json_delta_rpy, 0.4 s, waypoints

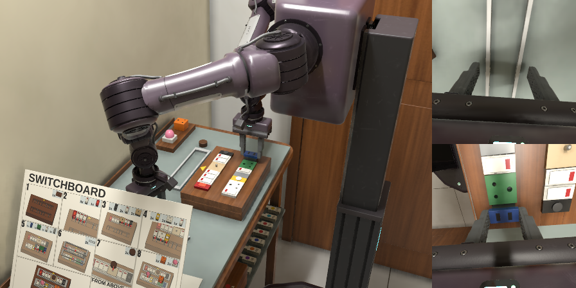R 250 -125 102, -1 0 -100, 100 2 -1, 44. L 419 214 56, -1 0 -100, 29 96 0, 74. Base. Camera -171 1081 935, 35 -77 -53, -91 -40 -1

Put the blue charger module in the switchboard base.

{"right": {"position": {"x": -0.2, "y": -0.3, "z": -5.7}, "grip": 0.31}, "left": {"position": {"x": -0.1, "y": 0.1, "z": 0.0}}}
